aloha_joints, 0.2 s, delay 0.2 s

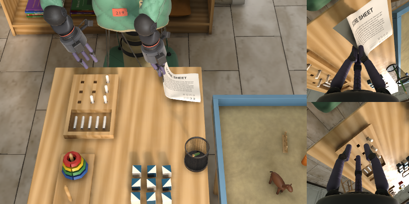R joints 4 25 27 90 0 38 -4, 525 -135 115, 0 34 -94, 0 94 34, 37. L joints -8 33 33 75 -41 52 38, 563 138 91, 0 20 -98, 0 98 20, 4. Torso joints 180. Camera 1702 172 1357, -62 -4 -79, -2 100 -3
[-0.148, 0.576, 0.583, 1.303, -0.715, 0.907, 0.666, 0.04, 0.074, 0.429, 0.468, 1.579, 0.002, 0.658, -0.077, 0.36, 0.180]

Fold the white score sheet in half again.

[0.047, 0.508, 0.525, 1.375, -0.313, 0.748, 0.186, 0.00, 0.073, 0.429, 0.468, 1.578, 0.001, 0.658, -0.076, 0.36, 0.180]
